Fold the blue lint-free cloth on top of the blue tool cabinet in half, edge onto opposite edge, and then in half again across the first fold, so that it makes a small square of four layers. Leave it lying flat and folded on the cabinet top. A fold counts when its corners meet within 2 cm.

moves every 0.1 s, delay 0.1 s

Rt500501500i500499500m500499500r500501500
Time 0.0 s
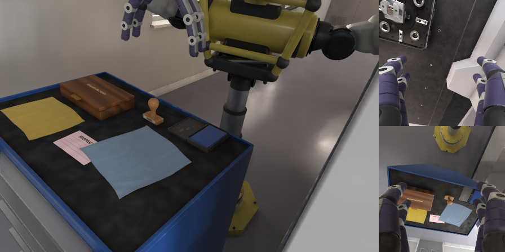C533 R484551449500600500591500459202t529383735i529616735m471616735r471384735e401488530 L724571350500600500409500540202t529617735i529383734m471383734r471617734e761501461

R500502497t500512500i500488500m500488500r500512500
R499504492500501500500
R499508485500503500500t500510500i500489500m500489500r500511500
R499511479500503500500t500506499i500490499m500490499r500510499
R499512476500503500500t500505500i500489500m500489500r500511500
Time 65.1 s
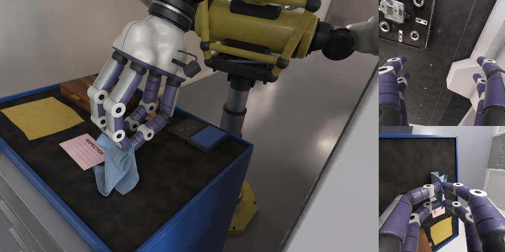C533 R473580359467589467436453438000t529488732i529513731m471513731r471487731e441496487 L724571350499600500409500541202t529617735i529383734m471383734r471617734e761502461

R530531527497500504500
R524525522498500504500r500527487e506496499
R520520517498500503500e508495498
R513513512
R508507508
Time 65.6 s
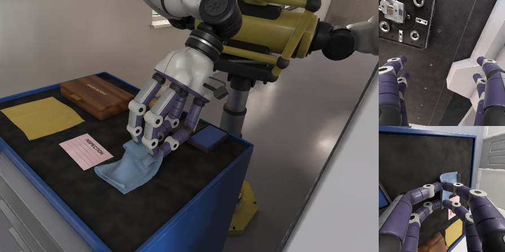C533 R486594371459582460441443443000t529488732i529513731m471513731r471487731e442492488 L724571350500600500409500540202t529617735i529383734m471383734r471617734e761501461

R503503503502500499500
hold
hold
hold
hold
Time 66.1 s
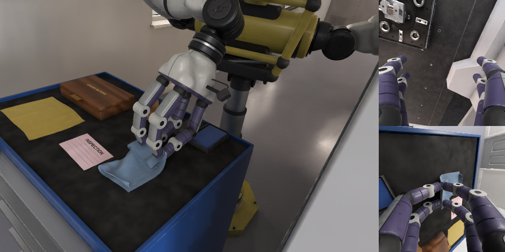C533 R487595373460583461440444442000t529488732i529513731m471513731r471487731e442493488 L724571350500600500409500540202t529617735i529383734m471383734r471617734e761501461

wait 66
R501499501
R502498502t500512494i500480491m500481491r500519491
R505496504t500499500i500497499m500497499r500503499
R508494507t500489503i500510503m500511503r500489503
R511490509502500498500t500484503i500516504m500516504r500484504
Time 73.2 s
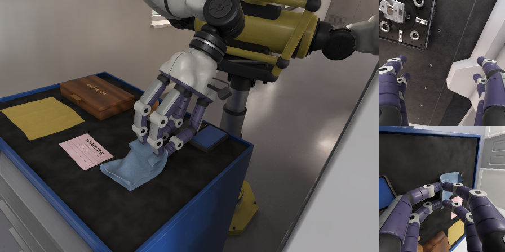C533 R488594374460583461440444442000t529487732i529513731m471513731r471487731e442492488 L724571350500600500409500540202t529617735i529383734m471383734r471617734e761501461

R510486510504500496500t500485503i500518504m500518504r500482504
R505480506507500492500t500493501i500509502m500509502r500491502e494498505
R500476500510500489500t500499500i500502500m500502500r500498500e493502503
R493481493511500488500
R488490487511500488500t500501500
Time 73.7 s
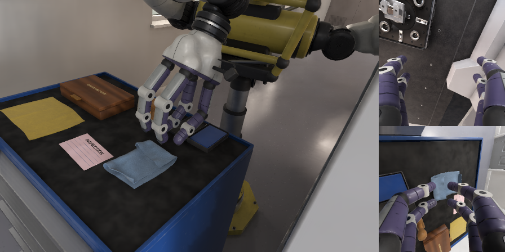C533 R492585378469590469436456437033t529471735i529529735m471529735r471471735e441491490 L724571350500600500409500540202t529617735i529383734m471383734r471617734e761501461

R483497482511501488500t500501500r500501500
R479499479511501488500
R479503478510500489500
R480508480509500490500
R483511483508501492500
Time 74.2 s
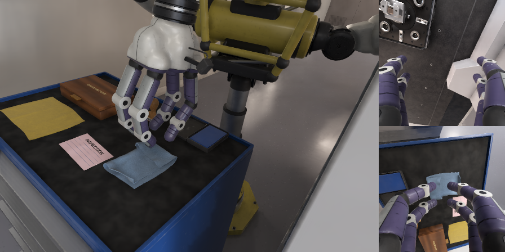C533 R485582370490599490429486431031t529472735i529528735m471528735r471472735e440503483 L724571350500600500409500540202t529617735i529383734m471383734r471617734e761501461

R487511485506501493500e516519484
R493508491
R497503497500500501500
hold
hold
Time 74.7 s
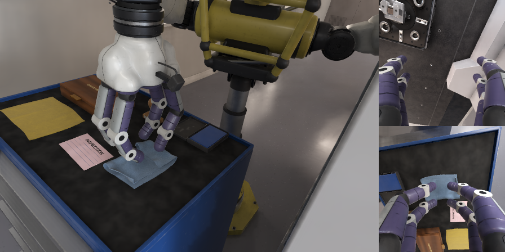C533 R480587364501600501428502430031t529472735i529528735m471528735r471472735e447513476 L724571350500600500409500541202t529617735i529383734m471383734r471617734e761501461

hold
hold
R499503500500500499500
R497510500501500498500
R496517500
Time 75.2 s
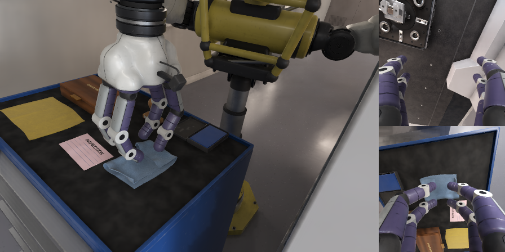C533 R480587364500600500428500430031t529472735i529528735m471528735r471472735e446512476 L724571350500600500409500540202t529617735i529383734m471383734r471617734e761501461

R497520499
R498517498
R498514497
R495510496500500500500
R493507494
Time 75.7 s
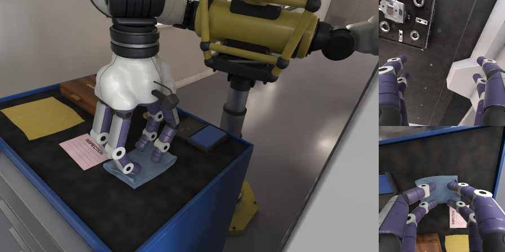C533 R479596363502600501428502430031t529472735i529528735m471528735r471472735e445518475 L724571350500600500409500540202t529617735i529383734m471383734r471617734e761501461

R492504493
R493503493
R494503494
R498504497
R499505499
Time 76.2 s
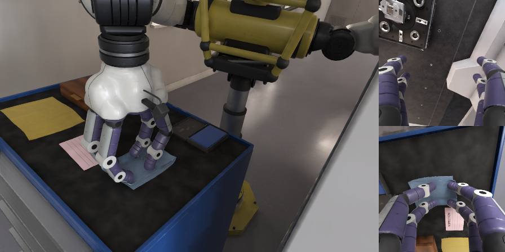C533 R475598360502600502428503430030t529472735i529528734m471528734r471472735e447521473 L724571350500600500409500540202t529617735i529383734m471383734r471617734e761501461

R500505500
R500505500
Ri500502501
Rt500497500i500505501m500504501r500497500
R501505501t500496500i500506501m500505501
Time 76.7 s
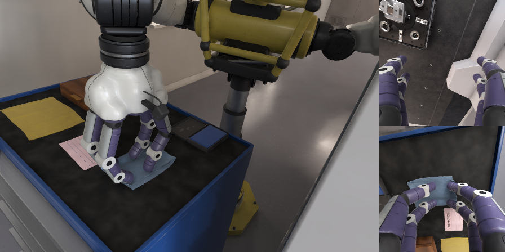C533 R475598360501600501428502430029t529472735i529527734m471527734r471472735e447521473 L724571350500600500409500540202t529617735i529383734m471383734r471617734e761501461

Rt500493500i500510501m500508501r500493500
R501504501t500493500i500510501m500509501r500493500
R501504501t500491500i500513502m500512502r500490500
R501505501i500512502m500512502r500492500
R501505502t500492500i500514502m500513502r500490500
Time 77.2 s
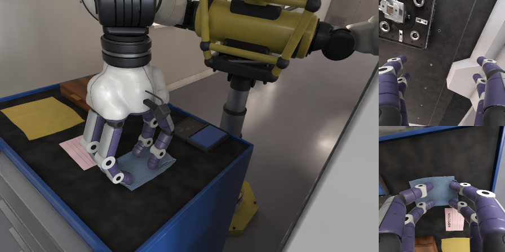C533 R476598360501600501428502430047t529462735i529535734m471534734r471464734e446521474 L724571350500600500409500540202t529617735i529383734m471383734r471617734e761501461

R501505501t500499500m500512501r500497500
R501505501t500499500i500513501m500514501r500498500
hold
R500505502t500497500i500512501m500512501r500497500
R500505502
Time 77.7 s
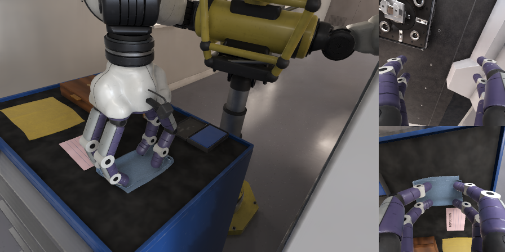C533 R477598361501600500428501430063t529459735i529547734m471547734r471458734e445520474 L724571350500600500409500540202t529617735i529383734m471383734r471617734e761501461

R501505502t500495500i500509500m500510500r500495500
Rm500507500
R500505501t500494500i500508500m500508500r500495500
R500505501t500496500i500506501m500506501r500495500
R500505502t500494500i500507501m500507501r500492500
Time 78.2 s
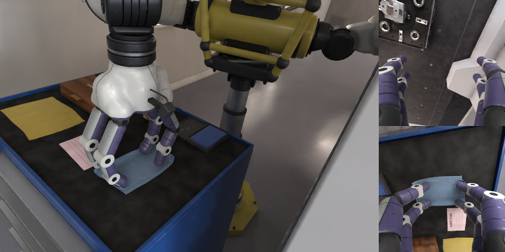C533 R477598362501600500428501430078t529452735i529555734m471555734r471453734e445520475 L724571350500600500409500540202t529617735i529383734m471383734r471617734e761501461

R500505502r500493500
R500506502t500495500i500507501m500508501r500492500
R501505502m500506501r500496500
Rt500495500i500508501m500508501r500494501
R500506501r500497501
